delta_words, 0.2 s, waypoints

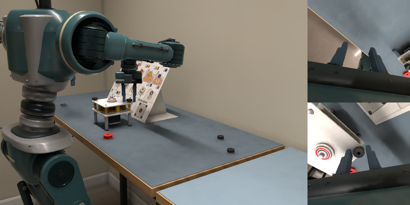R -106 334 1403, 0 100 -1, 100 0 -1, 33. L -412 293 1569, 0 100 0, 89 0 -45, 50. Base. Camera 455, 0 24 97, 100 0 0

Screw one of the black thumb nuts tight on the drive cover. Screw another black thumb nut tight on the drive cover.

R right 0 tipaway 0 open 11 B500500500
